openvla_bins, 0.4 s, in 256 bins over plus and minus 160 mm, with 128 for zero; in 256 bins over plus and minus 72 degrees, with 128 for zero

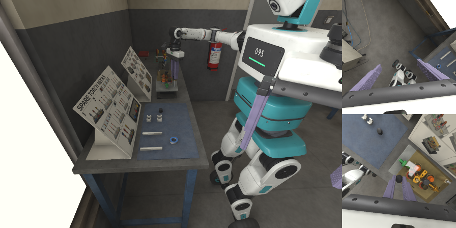R 24 -249 1017, -1 81 59, -55 -50 67, 22. L 204 77 269, -1 81 59, -84 -33 44, 128. Base. Camera 542, 1 -81 -59

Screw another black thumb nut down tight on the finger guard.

128 128 128 127 192 174 29 128 128 128 128 128 128 255 128 128 128
